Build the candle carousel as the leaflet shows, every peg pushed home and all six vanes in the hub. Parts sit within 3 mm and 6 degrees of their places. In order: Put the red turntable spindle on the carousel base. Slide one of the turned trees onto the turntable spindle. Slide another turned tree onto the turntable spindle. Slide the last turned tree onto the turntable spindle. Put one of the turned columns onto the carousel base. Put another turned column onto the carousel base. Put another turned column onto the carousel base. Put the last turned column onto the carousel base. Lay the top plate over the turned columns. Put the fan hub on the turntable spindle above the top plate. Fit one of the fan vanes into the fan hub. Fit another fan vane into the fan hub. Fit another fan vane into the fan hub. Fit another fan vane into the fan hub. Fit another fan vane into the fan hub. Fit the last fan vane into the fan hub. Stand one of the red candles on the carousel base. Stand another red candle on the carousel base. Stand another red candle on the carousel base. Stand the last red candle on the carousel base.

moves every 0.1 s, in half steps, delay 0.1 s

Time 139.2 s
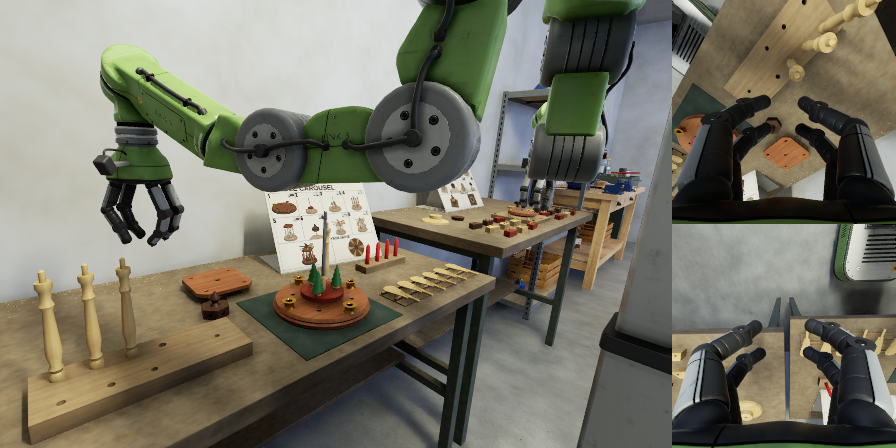C513 R654536501500600500426500433046t518469647i518531646m482531646r482469646e620499437 L417543385501600501400501507029t518522646i518477647m482478646r482522646e482504353

L487550482499498502500
L498556492
L502554497
L501544498
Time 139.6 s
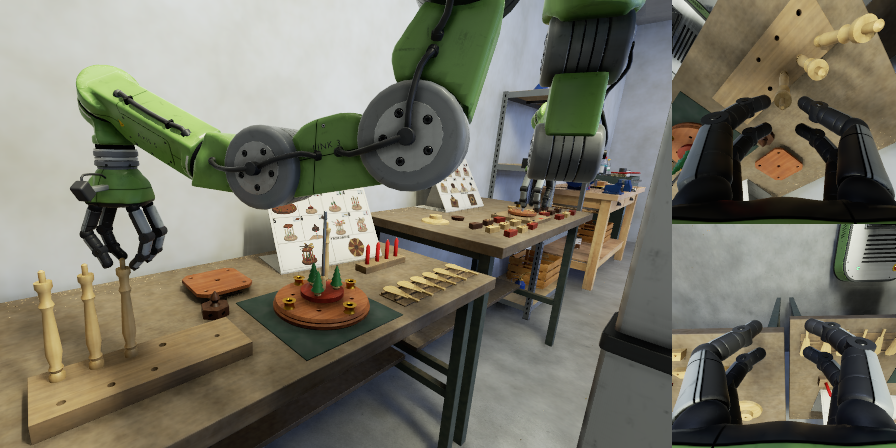C513 R654536501500600500426500433046t518469647i518531646m482531646r482469646e620499437 L414552382501600500400501505029t518522646i518477647m482478646r482522646e481509352

L501532498
L501516498
hold
hold
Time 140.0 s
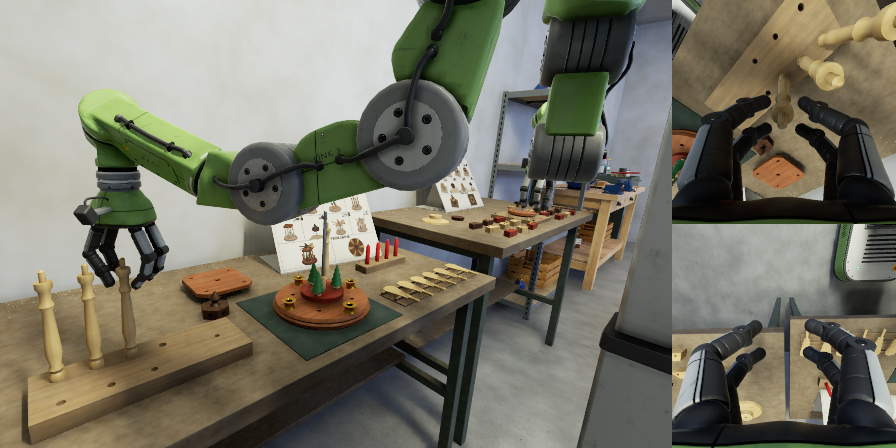C513 R654536501500600500426500433046t518469647i518531646m482531646r482469646e620499437 L414559382501600500400501505029t518522646i518477647m482478646r482522646e482513352

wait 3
L501498498t500496500i500505500m500505500r500495500
L502498501t500490500i500511500m500510500r500490500
Lt500490500m500511500r500489500
L501498498t500497499i500506498m500505498r500495498
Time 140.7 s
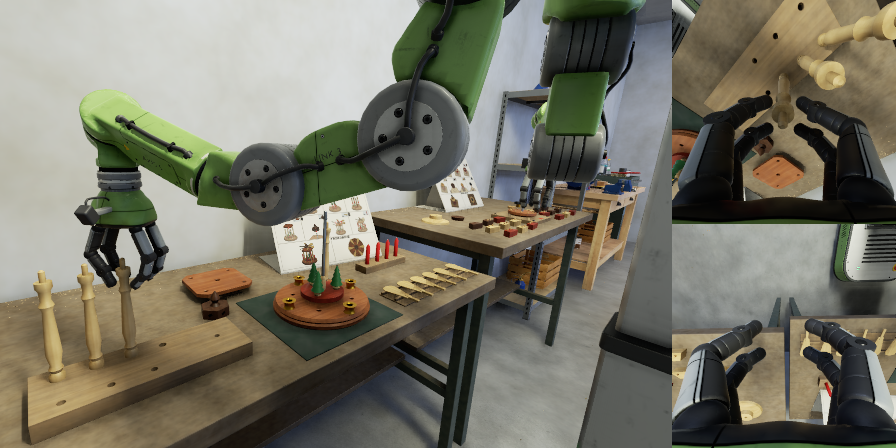C513 R654536501500600500426500433046t518469647i518531646m482531646r482469646e620499437 L414559383501600501400501505017t518516646i518483647m482483646r482517646e483513352

Lt500500501i500502500m500501500r500499500
Lt500499500i500503499m500502500r500498500
Lt500492498i500510496m500510497r500491497
Lt500488495i500518492m500517493r500483493
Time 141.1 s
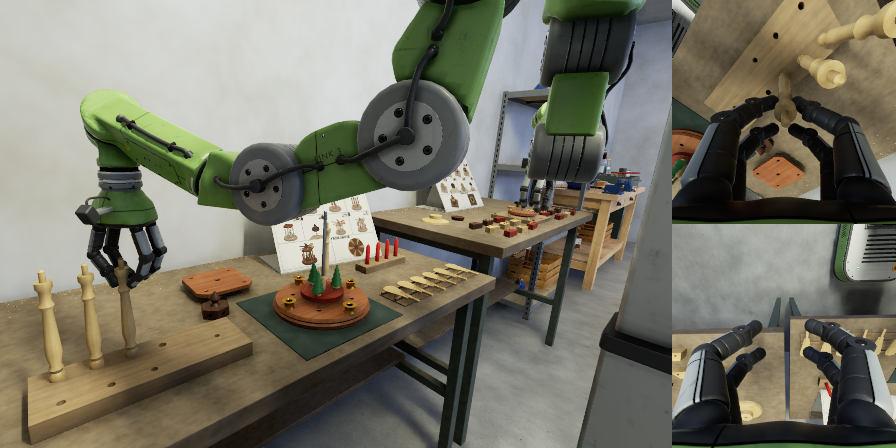C513 R654536501500600500426500433046t518469647i518531646m482531646r482469646e620499437 L414559383501600500400501505011t518514647i518487646m482488646r482513646e483513352

Lt500487494i500519491m500517492r500483492
Lt500487494i500519492
hold
L501496498
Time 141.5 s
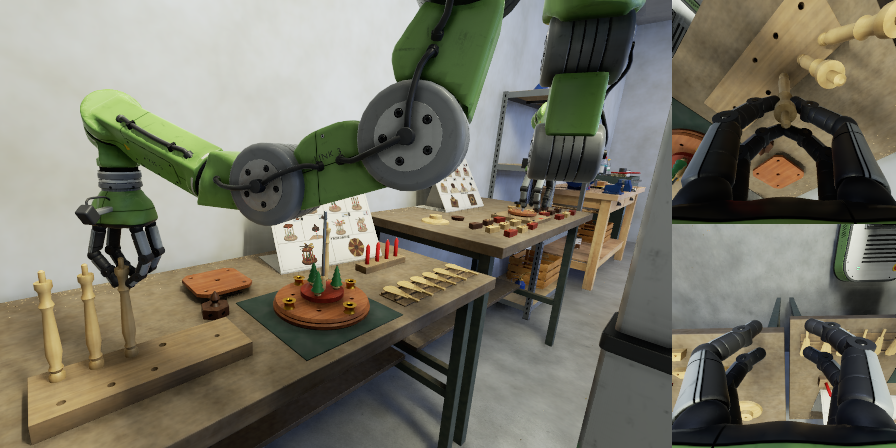C513 R654536501500600500426500433046t518469647i518531646m482531646r482469646e620499437 L414559383501600500400501505008t518512646i518489646m482494643r482506643e483513352

L501486498
L501476498
L501466498
L501462498
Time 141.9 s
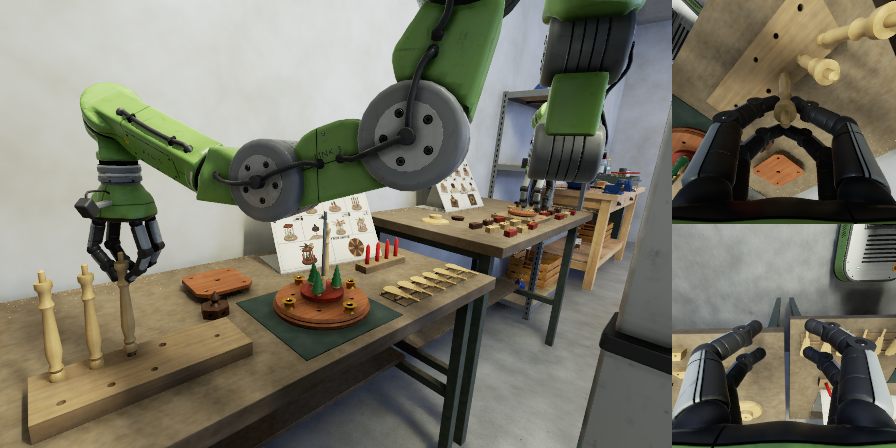C513 R654536501500600500426500433046t518469647i518531646m482531646r482469646e620499437 L414555383500600501400500505008t518513646i518489646m482494643r482506643e482511352

L501466498
L501476498
hold
hold
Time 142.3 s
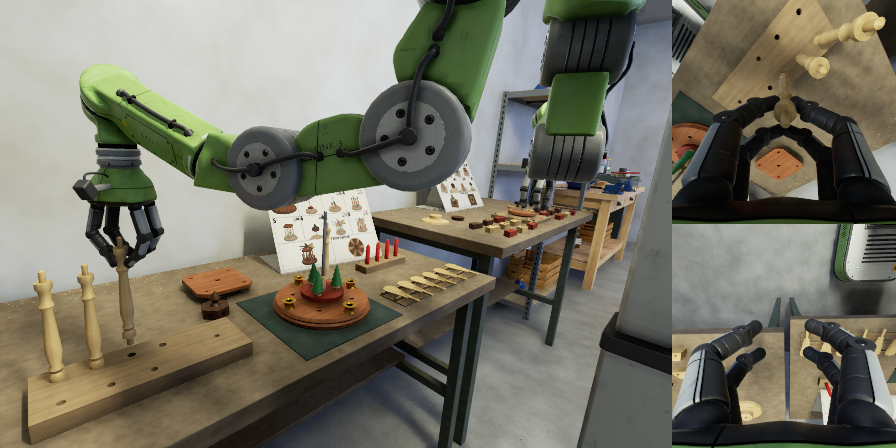C513 R654536501500600500426500433046t518469647i518531646m482531646r482469646e620499437 L414550383500600501400500505008t518513646i518489646m482494643r482506643e482509353

hold
hold
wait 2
L515496506500502500500
L531492517500504500500
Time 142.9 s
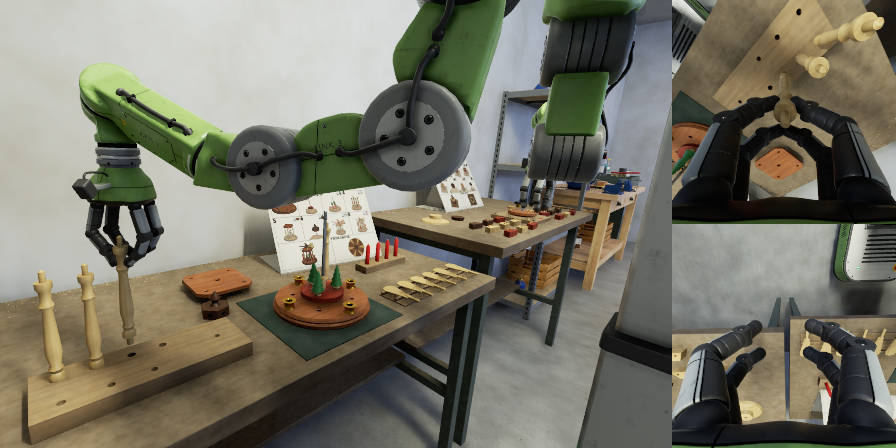C513 R654536501500600500426500433046t518469647i518531646m482531646r482469646e620499437 L415550383501600500400501506008t518513646i518489646m482494643r482506643e482508353

L556490536500508500500
L573488550500510500500
L586486555500512500500
L592484556501512498500
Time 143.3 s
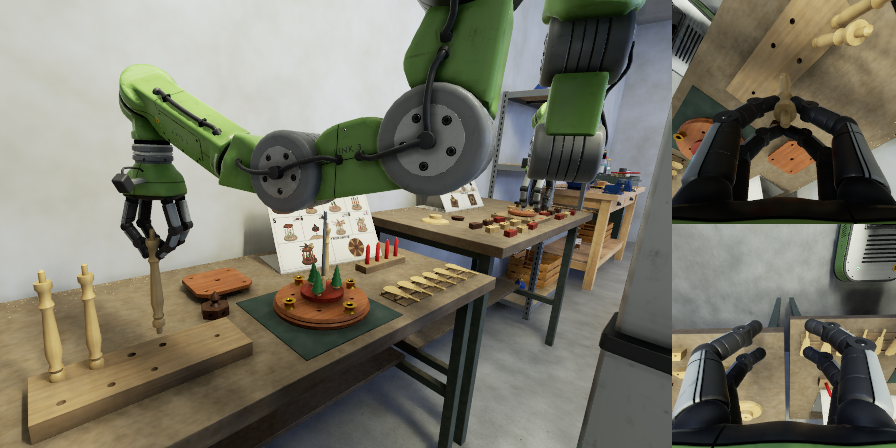C513 R654536501500600500426500433046t518469647i518531646m482531646r482469646e620499437 L426548391500600500401500511008t518513646i518489646m482494643r482506643e488509354

L596484558501512498500
L597486556501510498500
L596488553501512498500
L597488552499514497500
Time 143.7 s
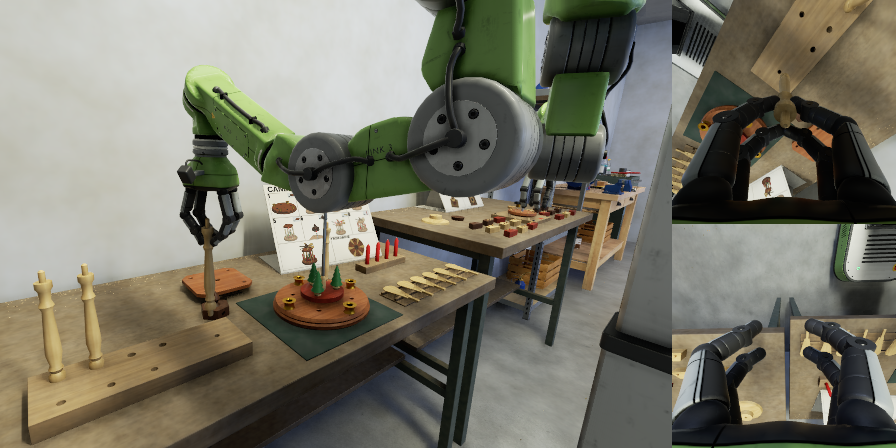C513 R654537502500600500426500433046t518469647i518531646m482531646r482469646e620499437 L448545404500600501402499520008t518513646i518489646m482494643r482506643e502509355

L599488553499516497500
L600488551501514498500
L601488549501514498500
L599488548501514498500
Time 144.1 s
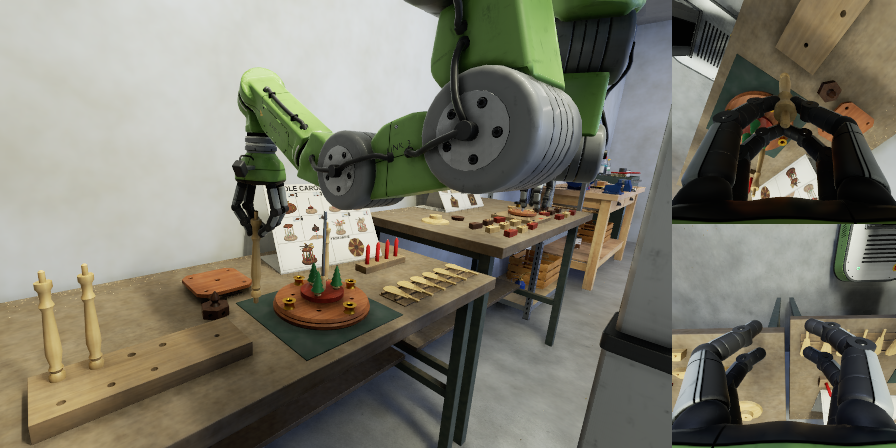C513 R654537502500600500426500433046t518469647i518531646m482531646r482469646e620499437 L468542414500600501405499530008t518513646i518489646m482494643r482506643e510508356

L599490548501514498500
L600490546501512498500
L600488546501512498500
L600488546499512497500
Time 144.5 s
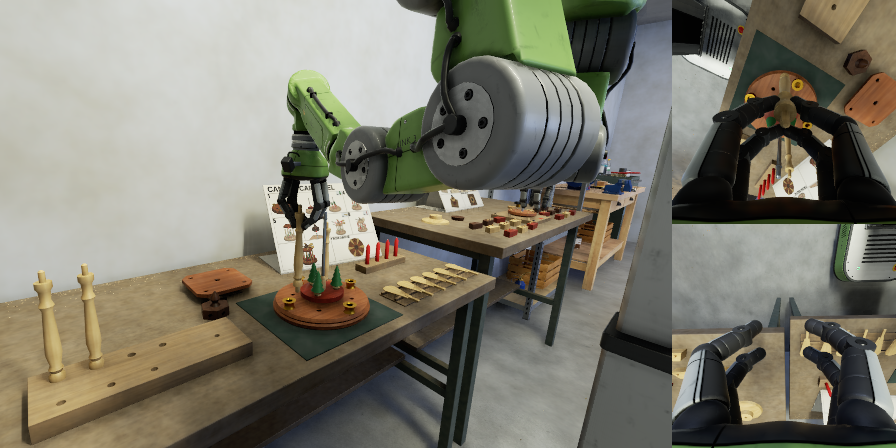C513 R654537502500600500426500433046t518469647i518531646m482531646r482469646e620499437 L489540424499600500408499539008t518512646i518489646m482494643r482506643e517506358

Re500502500 L599490548501514498500e524474523
L597492552501514498500
L592500556501514498500
L583514557501514498500e519504547
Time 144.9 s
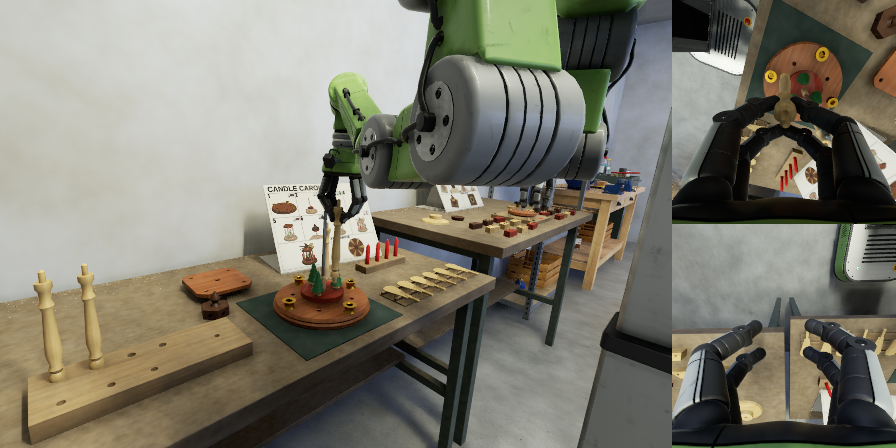C513 R654537501500600500426500433046t518469647i518531646m482531646r482469646e620499437 L509539435500600500412500547008t518512646i518489646m482494643r482506643e522502364

L553530557503514499500e512510544
Re501500503 L524546552503512499500e505520540
L505552537
L496546523503504499500
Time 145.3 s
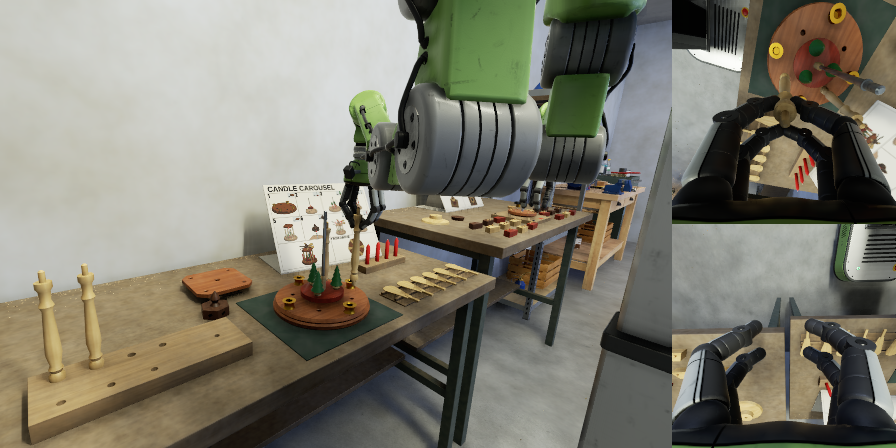C513 R654537502500600500426500433046t518469647i518531646m482531646r482469646e620499437 L517548446500600499416500554008t518512646i518489646m482494643r482506643e523506372

L494536510
L496528503
L499516497
hold
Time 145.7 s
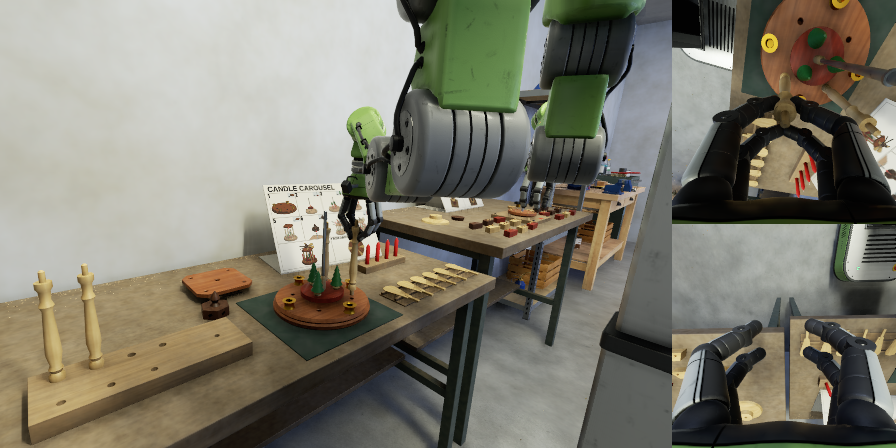C513 R654537501500600500426500433046t518469647i518531646m482531646r482469646e620499437 L516554447500600500417500555008t518512646i518489646m482494643r482506643e523509372

hold
hold
hold
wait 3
L499500497
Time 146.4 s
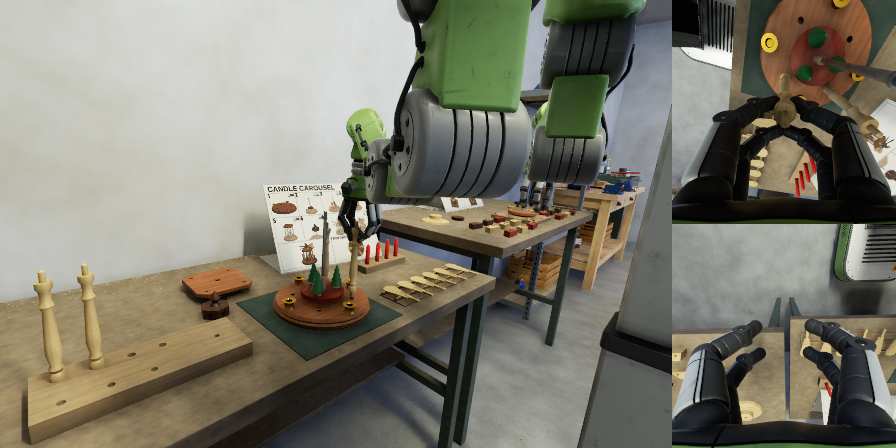C513 R654537502500600500426500433046t518469647i518531646m482531646r482469646e620499437 L516554447500600500417500555008t518512646i518489646m482494643r482506643e523509372

L499504497
L499506497
L499508497
L500510496
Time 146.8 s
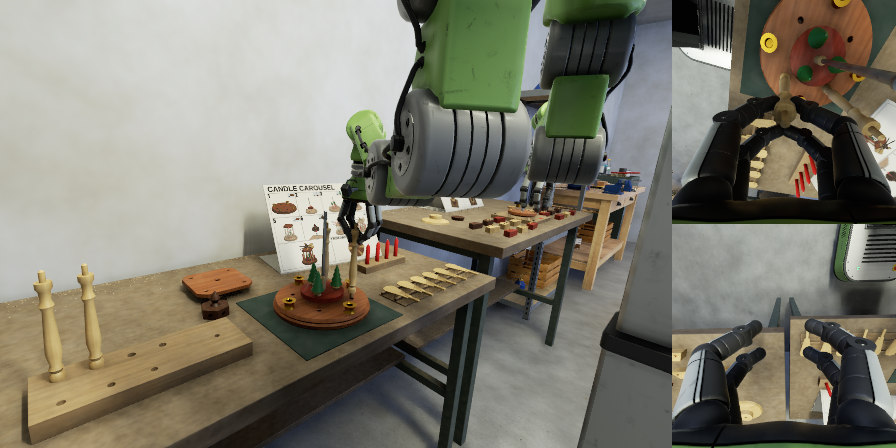C513 R654537502500600500426500433046t518469647i518531646m482531646r482469646e620499437 L516555448500600500417500555008t518512646i518489646m482494643r482506643e523510372

L500510496
L499510497
L500510500
L500510500
